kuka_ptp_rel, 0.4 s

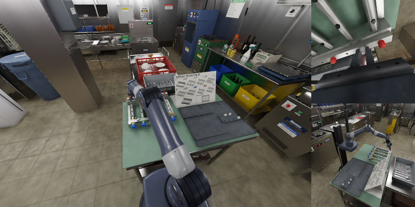R joints -15 67 38 -13 49 -153, 785 152 107, 48 -5 -88, 10 99 0, 17. Torso joints 591. Base. Camera 21 136 721, 70 -16 -69, -22 -98 0

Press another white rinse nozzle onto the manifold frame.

PTP_REL {A1 -0.06, A2 -0.21, A3 0.03, A4 -0.11, A5 0.14, A6 -0.02}
GRIP(27.7)
